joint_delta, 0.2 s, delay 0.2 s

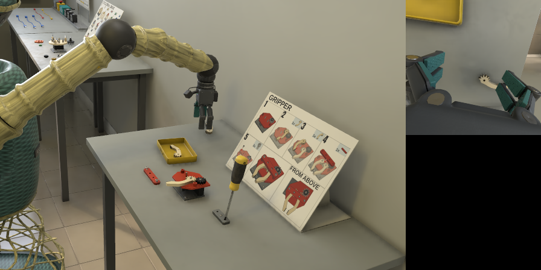R joints 130 -10 45 72 -30 -67 45, 773 235 64, -1 -1 -100, -11 99 -1, 112. Torso joints 405. Base. Camera 626 -1440 769, 8 91 -41, 100 -6 7

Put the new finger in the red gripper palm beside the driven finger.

R428411488305520430520500 B500500500
